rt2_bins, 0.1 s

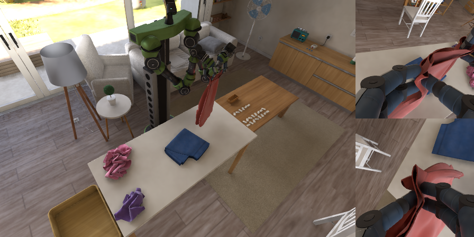R 455 -3 1299, 53 -16 -83, -79 -46 -41, 0, tips 0 -2 144, 12 15 145, -12 14 146. L 452 143 1291, 53 -66 -53, -61 -73 30, 0, tips 0 16 143, 12 -1 145, -12 1 145. Base. Camera 1020 -1048 2140, -42 51 -75, 73 68 5

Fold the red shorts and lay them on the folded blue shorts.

0 128 128 128 128 128 128 255 128 128 128 128 128 128 128 128 128 128 128 128 128 128 128 255 128 128 128 128 128 128 128 128 128 128 128 128
